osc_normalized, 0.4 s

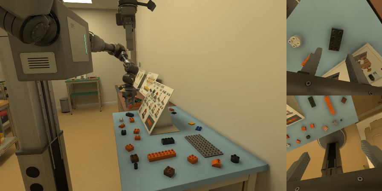R 363 -131 487, 0 0 -100, 0 -100 0, 110. L 322 412 92, 0 0 -100, 72 70 0, 52. Camera 383 -737 439, 4 97 -23, 100 -5 -3

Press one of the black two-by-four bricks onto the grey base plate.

[0.000, 0.000, 0.000, 0.000, 0.000, 0.000, -1.00, -0.021, 0.062, -0.055, -0.007, 0.004, 0.078, 0.06]
